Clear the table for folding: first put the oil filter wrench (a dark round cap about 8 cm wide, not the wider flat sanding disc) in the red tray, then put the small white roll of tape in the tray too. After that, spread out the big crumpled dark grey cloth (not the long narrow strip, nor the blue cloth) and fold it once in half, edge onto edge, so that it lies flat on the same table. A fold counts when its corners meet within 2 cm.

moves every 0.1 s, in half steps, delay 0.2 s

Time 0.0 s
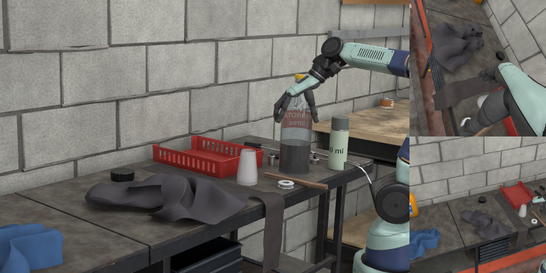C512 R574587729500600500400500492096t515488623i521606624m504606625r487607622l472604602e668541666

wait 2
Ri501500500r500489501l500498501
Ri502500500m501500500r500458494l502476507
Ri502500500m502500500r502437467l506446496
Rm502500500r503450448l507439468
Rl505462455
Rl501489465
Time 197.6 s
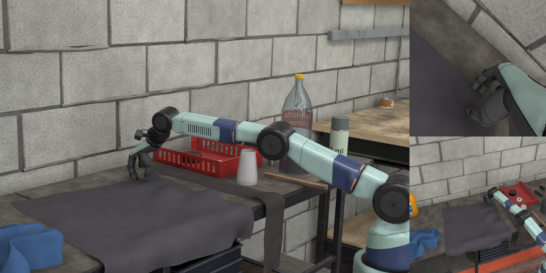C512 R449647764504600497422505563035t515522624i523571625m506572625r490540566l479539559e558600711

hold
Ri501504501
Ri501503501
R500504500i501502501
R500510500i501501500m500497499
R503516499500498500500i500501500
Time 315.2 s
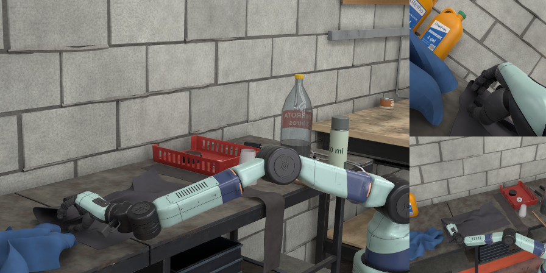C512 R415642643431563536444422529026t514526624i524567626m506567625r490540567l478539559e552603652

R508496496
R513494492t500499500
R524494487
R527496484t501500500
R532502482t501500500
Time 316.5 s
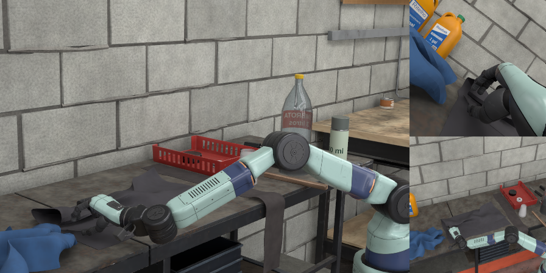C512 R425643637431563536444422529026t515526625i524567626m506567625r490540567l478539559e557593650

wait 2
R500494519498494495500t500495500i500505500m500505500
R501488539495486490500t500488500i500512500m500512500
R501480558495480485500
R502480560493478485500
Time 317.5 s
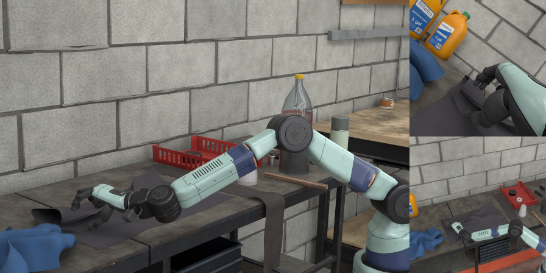C512 R425640648434571525433429524050t515514625i524579626m506579625r490540567l478539559e560582661

R479508529
R476508526
R475508523
R476504519
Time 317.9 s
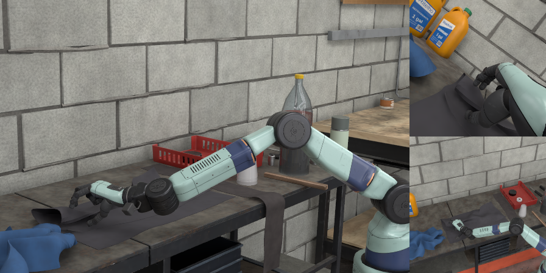C512 R422640653434572522432431523050t515514625i524579626m506579625r490540567l478539559e559583664

R478502515
R478502514
R477500511
R477500511
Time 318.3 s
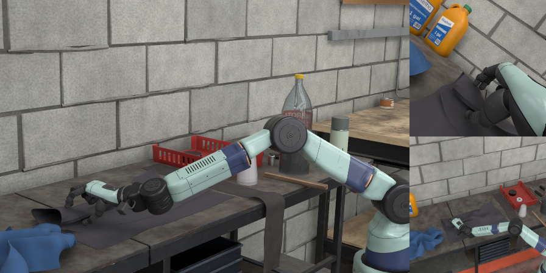C512 R418641656434572522432431523050t515514625i524579626m506579625r490540567l478539559e557586665

R478500509
R478500509
R477498511
R479500512
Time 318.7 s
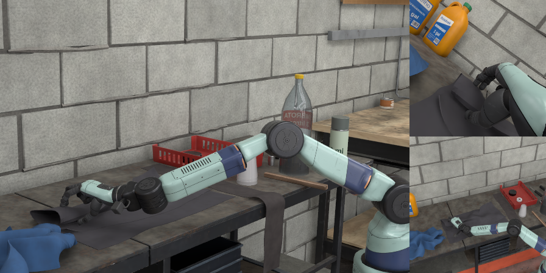C512 R415641657434572522432431523050t515514625i524579626m506579625r490540567l478539559e555589666

R485502507
hold
hold
hold
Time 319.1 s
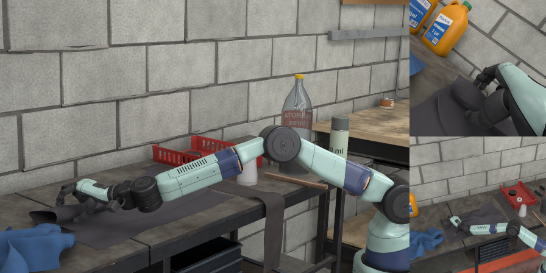C512 R412641659434572522432431523050t515514625i524579626m506579625r490540567l478539559e554592666

R500500500t500500499
hold
Rt500506500i500495500m500495500
R497500501t500505500
R496502501t500505500i500494500m500495500
R495502502t500504500i500494500m500495500
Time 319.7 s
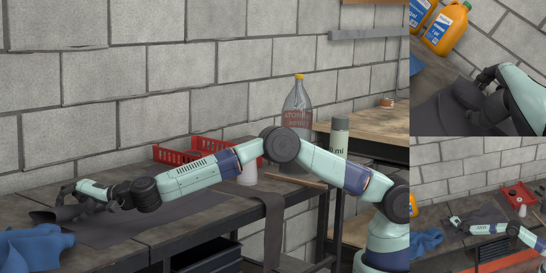C512 R412641659434572522432431523045t515516624i524577626m506577625r490540567l478539559e553592666

R496502501t500504500i500494500m500495500
R495502502t500504500i500494500m500495500
Rt500504500i500493500m500495500
R497502501t500504500i500493500m500495500
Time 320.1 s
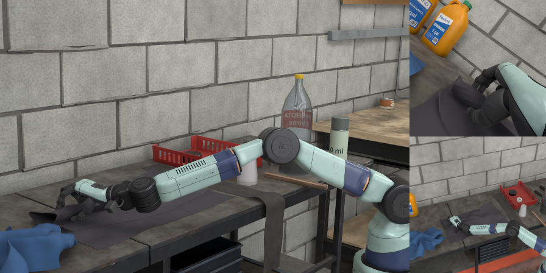C512 R411641659434572522432431523035t515520624i524570626m506570625r490540567l478539559e553593666

R497502501t500505500i500493499m500495500
R497504501t500505500i500493499m500495500
R497506501t500505500i499494500m500495500
R497506501t500505500i499495500m500495500
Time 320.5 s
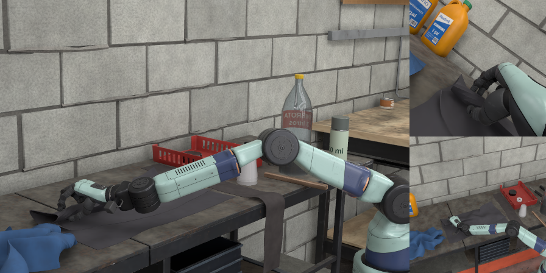C512 R411642659434572522432431523024t515524625i524562626m506564625r490540567l478539559e553594666

R497506501t500506500i499494500m500495500
R497506501t500507500i500493500m500495500
R497506501t500507500i500493500m500494500
R497508501t500508499i500491498m500494499
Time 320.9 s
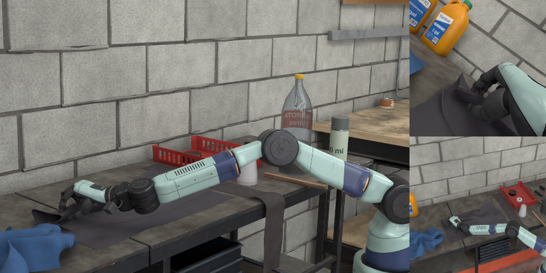C512 R410642660434572522432431523015t515528625i524557626m506558626r490540567l478539559e552595666

R497508501t500505499i499495498m500493499
R497508501m500494500
Rm500495500
Rt500507498i499497499m500498499
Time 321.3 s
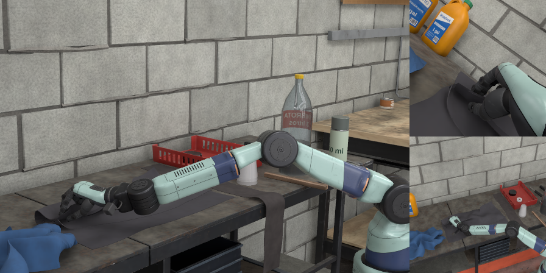C512 R410643660434572522432431523007t515531625i525552626m507552625r490540567l478539559e552595666

R498502499t501514496i499494498m499495496r500500498l501500499
Rt502520494i498491497m499492495r500500497l501500497
Rt502522493i497491496r500500497
Rr500500497l501500497
Rr500500497
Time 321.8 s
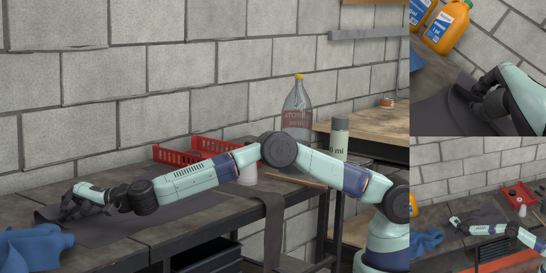C512 R410643660434572522432431523004t515532625i524550625m507551625r490540564l479539557e552596666

Ri498491497m498491496r500500497l501501498
Rr500500497l500500498
Rl500500498
Rr500501497l500500498
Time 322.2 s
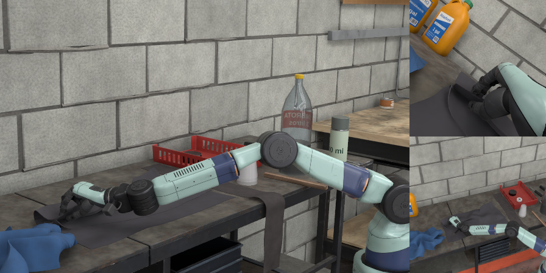C512 R410643660434572522432431523003t515533625i524551625m507551625r490540561l479540555e552596666

Rt501521493r500500498
Rt501517495i498495498m499495497r500500499
Rt500506498i500507501m500506499r500500503l500500503
Rt500495499i500511500m500516500r500500504
Rt500491499i500518500m500517500l500499506
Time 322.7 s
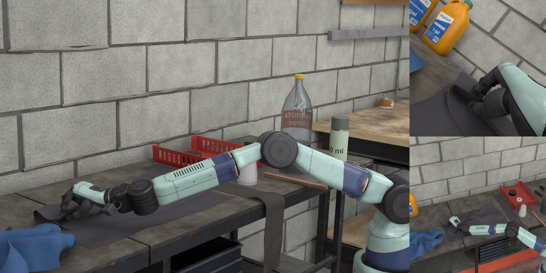C512 R410643660434572522432431523004t515532625i523551626m506552625r490540558l479540552e552596666

Rt499489500i500516499m500513501r500500502
Rt500494500i500509499m500505500r500500502l500500504
Rt500498500i500502500
Rr500500502
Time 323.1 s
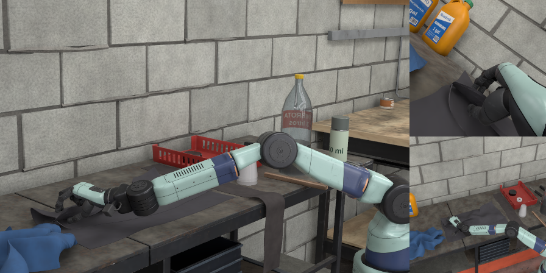C512 R410644660434572522432431523029t515525624i524569625m506569625r491540562l479539558e552596666

Rr500500502
Rt500499501
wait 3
R513498494r500500501
R526494488
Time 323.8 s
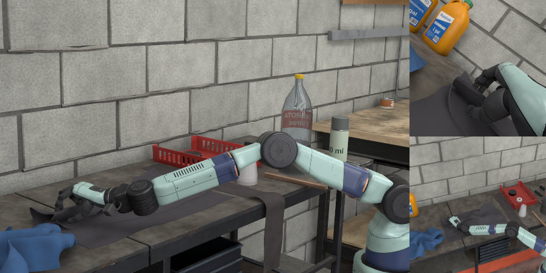C512 R410643660434572522432431523030t515525625i523569625m506569625r491540565l479539560e552596666

R535492480
R538492477
R533492473502502501500
R530494470501504503500t500500499
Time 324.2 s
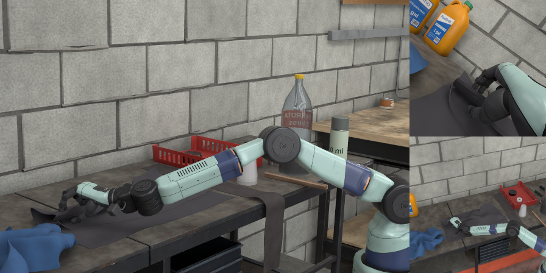C512 R413643658434572522432431523030t515524625i523569626m506569625r491540566l479539560e554592666

R522498463503506503500
R517500459502510505500
R512500453502510505500
R510502455502512507500
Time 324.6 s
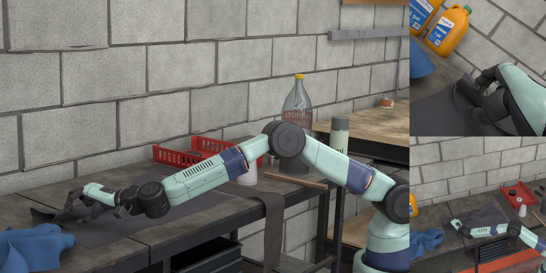C512 R418642652434571525434429524030t515524624i523569626m506570625r491540566l479539560e556588662

R508502452502510507500
R507504456502510505500
R505502468
R502500484501504503500
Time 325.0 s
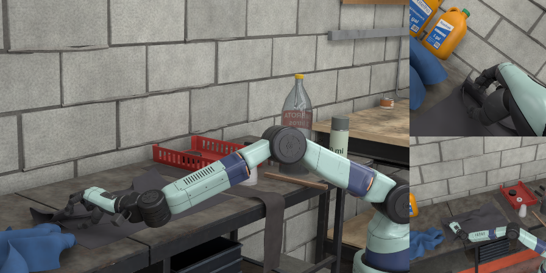C512 R419642646433568529437427527030t515524624i523569626m506570625r491540566l479539560e556590658

hold
hold
hold
R496500499490504505500
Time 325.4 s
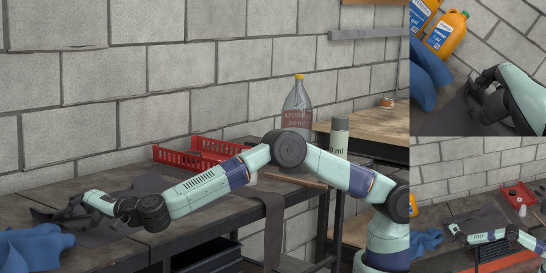C512 R420642643433567531439426528030t515524624i523569626m506570625r491540566l479539560e555593655

R490500499478510509500
R485502499467512514500
R484502498462514516500
R484502498462514516500
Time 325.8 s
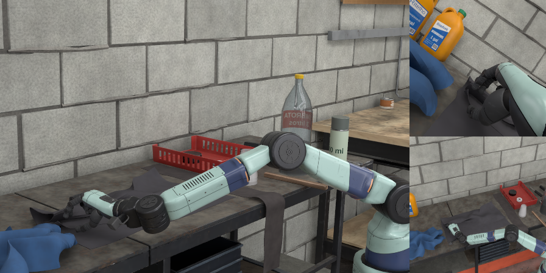C512 R419642642431567528442426534030t515524624i523569626m506570625r491540566l479539560e555594654

R484502498462514516500
R484502503469512515500
R483504505477510511500
R484502509485506505500
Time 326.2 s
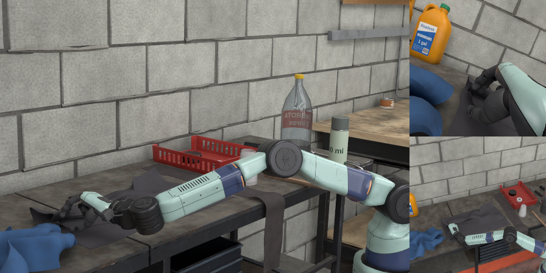C512 R416642642427566520452431553030t515524624i523569626m506570625r491540566l479539560e553599654

R483502511
R483500513
R483504513
R483502513
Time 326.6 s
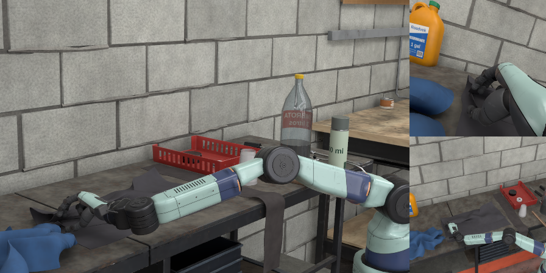C512 R413643643426565517456434561030t515524624i523569626m506570625r491540566l479539560e551604654

R483500513
R483502513
R482502515
R482502515
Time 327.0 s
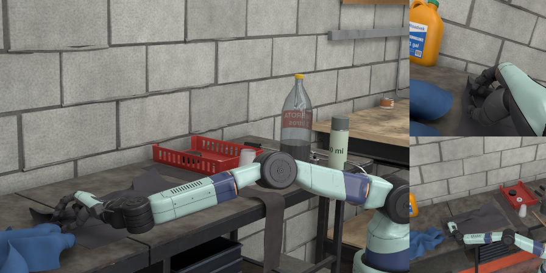C512 R411643645426565517456434561030t515524624i524569626m506570625r491540566l479539560e550607654

R483502513
R488500511
hold
hold
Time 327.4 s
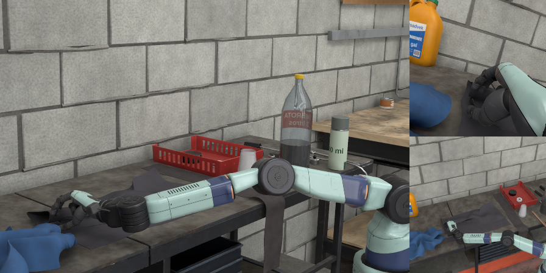C512 R408643647426565517456434561030t515524624i524569626m506569625r491540566l479539560e549612655

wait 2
R499502504t500503500i500498500m500498500
R497502508t501515497i499492498m500493498r499500498l500500498
R497502509t500505499i500497499m500497499r499500500l500500499
R498502512t501517495i499490497m500491497r500500498l500500498
